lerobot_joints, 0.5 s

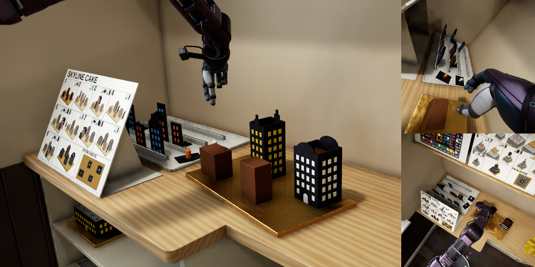R joints -1 113 -74 71 -142 -34 -98, 238 -665 213, 0 0 -100, 96 -29 0, 33, tips 12 17 104, 19 62 105, 5 63 105, -8 34 55, -18 33 50. Torso joints 772. Base. Camera -797 -235 486, 89 -34 -31, -38 -92 -8
{"j1.pos": -0.9, "j2.pos": 113.2, "j3.pos": -73.8, "j4.pos": 71.3, "j5.pos": -142.4, "j6.pos": -33.8, "j7.pos": -98.5, "grip.pos": 41, "thumb_x.pos": 12.3, "thumb_y.pos": 16.6, "thumb_z.pos": 104.5, "index_x.pos": 19.4, "index_y.pos": 62.4, "index_z.pos": 105.2, "middle_x.pos": 5.4, "middle_y.pos": 62.7, "middle_z.pos": 105.4, "ring_x.pos": -8.5, "ring_y.pos": 33.9, "ring_z.pos": 55.3, "little_x.pos": -18.0, "little_y.pos": 32.7, "little_z.pos": 49.7, "t1.pos": 771.8, "forward.pos": 0.0, "left.pos": 0.0, "turn_left.pos": 0.0}

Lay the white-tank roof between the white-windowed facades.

{"j1.pos": -1.1, "j2.pos": 113.0, "j3.pos": -73.8, "j4.pos": 70.9, "j5.pos": -142.5, "j6.pos": -34.1, "j7.pos": -98.3, "grip.pos": 42, "thumb_x.pos": 12.4, "thumb_y.pos": 16.4, "thumb_z.pos": 104.5, "index_x.pos": 19.4, "index_y.pos": 62.4, "index_z.pos": 105.2, "middle_x.pos": 5.4, "middle_y.pos": 62.7, "middle_z.pos": 105.4, "ring_x.pos": -8.5, "ring_y.pos": 34.1, "ring_z.pos": 54.9, "little_x.pos": -17.8, "little_y.pos": 32.6, "little_z.pos": 49.7, "t1.pos": 771.8, "forward.pos": -5.5, "left.pos": -79.5, "turn_left.pos": 8.2}
